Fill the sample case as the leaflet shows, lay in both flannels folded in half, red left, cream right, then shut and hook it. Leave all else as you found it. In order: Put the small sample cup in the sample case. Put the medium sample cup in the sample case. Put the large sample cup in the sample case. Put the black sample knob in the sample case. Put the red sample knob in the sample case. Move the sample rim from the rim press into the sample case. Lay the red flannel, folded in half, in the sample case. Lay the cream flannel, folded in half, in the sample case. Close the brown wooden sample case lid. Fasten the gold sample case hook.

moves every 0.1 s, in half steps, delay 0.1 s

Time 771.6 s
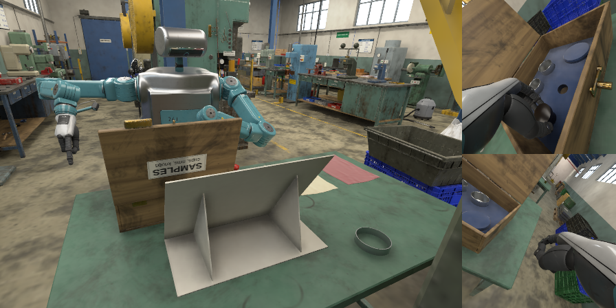C523 R366586447500600500521500402000t533578595i529610621m506540564e308542522 L471609463500600500512500599035t515480624i521429625m504432625e538585515

L500510500
L500510500
L500510500
L500512500
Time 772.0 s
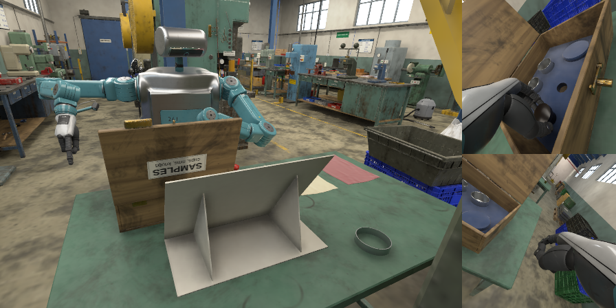C523 R366586447500600500521500402000t533578595i529610621m506540564e308542522 L471610463500600500512500599034t515480624i521430625m504432625e538585516

L500500500
hold
hold
hold
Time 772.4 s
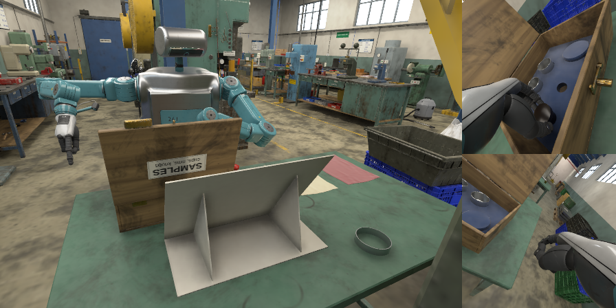C523 R366586447500600500521500402000t533578595i529610621m506540564e308542522 L471610463500600500512500599034t515480624i521430625m504432625e538585516

hold
hold
L500500500
L501498499500498497500
L503496497
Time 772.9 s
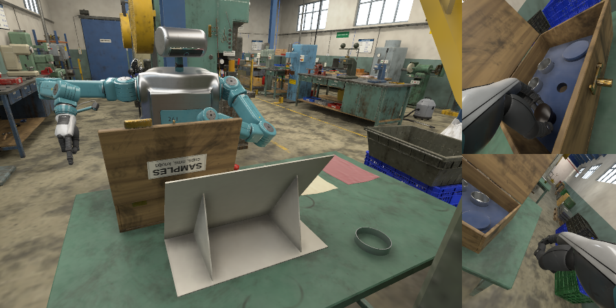C523 R366586447500600500521500402000t533578595i529610621m506540564e308542522 L471610464500600500512500599034t515480624i521430625m504432625e538585516

L503496494
L501500496
L501506499
L501508499
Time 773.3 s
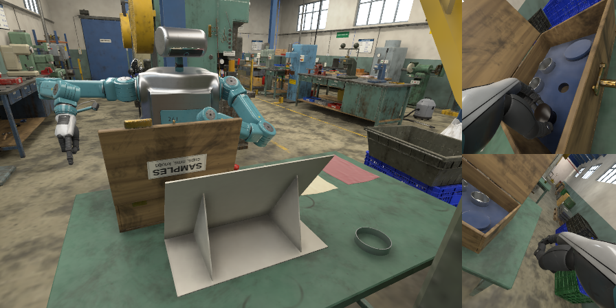C523 R366586447500600500521500402000t533578595i529610621m506540564e308542522 L471610463501600500511500599034t515480624i521430625m504432625e537585515

L503508500
L501510501
L500510503
L499510501
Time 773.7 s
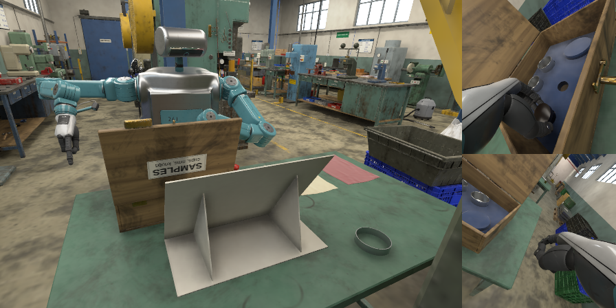C523 R366586447500600500521500402000t533578595i529610621m506540564e308542522 L472612463501600500511500599034t516480624i521429625m504432625e538586516

L500510500
L501510501
L501510501
L499510501
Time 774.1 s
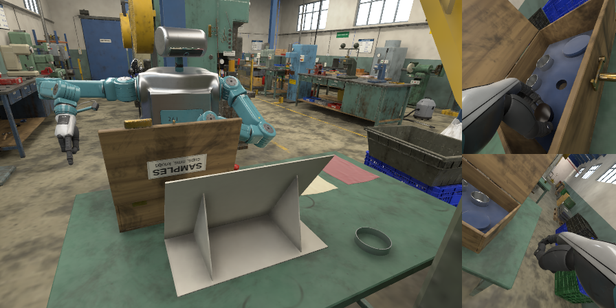C523 R366586447500600500521500402000t533578595i529610621m506540564e308542522 L472614463501600500511500599034t516480624i521429625m504432625e538587517

L500510500
L500508500
hold
L500500500
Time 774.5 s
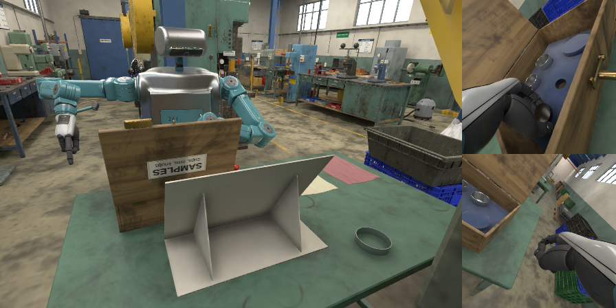C523 R366586447500600499521500402000t533578595i529610621m506540564e308542522 L472615462501600499511501599034t516480624i521429625m504432625e538587517

Lt500481496m501505499
hold
hold
hold
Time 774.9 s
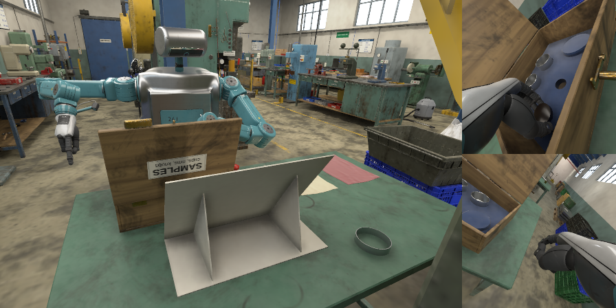C523 R366586447500600500521500402000t533578595i529610621m506540564e308542522 L472614463501600500511500599035t515480624i521429625m504431625e538587517

hold
L500502503t501489498i499507499m500503499
Lt500499500i500501500m500501500
Lt500501500i500499500m500499500
Lt500502500i500499500m500499500
Lt500502500i500498500m500498500
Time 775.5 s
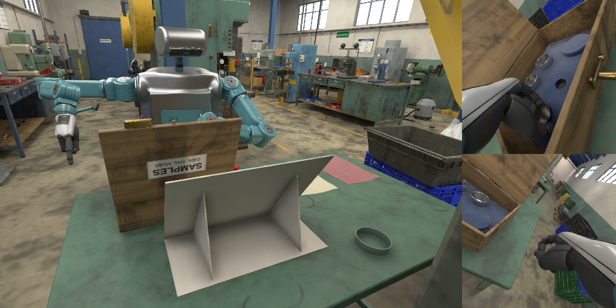C523 R366586447500600500521500402000t533578595i529610621m506540564e308542522 L472614463501600500511500599038t515481624i521427626m504430626e538587517

Lt500503500i500498500m500497500
L500500500t500507500i500492500m500489500
Li500491500m500488500
Li500493500m500492500
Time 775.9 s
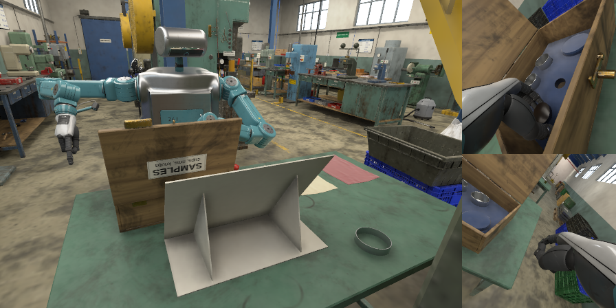C523 R366586447500600500521500402000t533578595i529610621m506540564e308542522 L472615463501600500511500599048t515486624i521422626m504423626e538587518

hold
hold
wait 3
L500476500
L500450500499502501500
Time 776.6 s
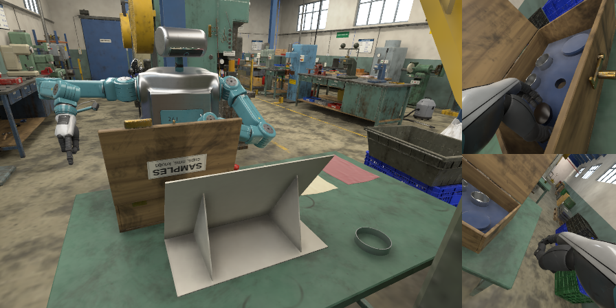C523 R366586447500600500521500402000t533578595i529610621m506540564e308542522 L472614463501600500511500599056t515489624i522418626m504417626e538587517

L501428501499504501500
L503420503501508501500
L506416505500512500500
L513424509500516500500t500501500m500499500
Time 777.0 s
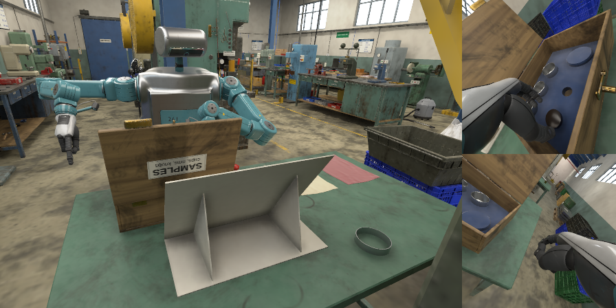C523 R366586447500600500521500402000t533578595i529610621m506540564e308542522 L472599463500600499516501599056t515489624i522417626m504417626e538580512

L523452516500522500500
L534480523500526500500t500502500i500499500
L542496531500528500500m500499500
L551498539500528500500i500498500m500498500
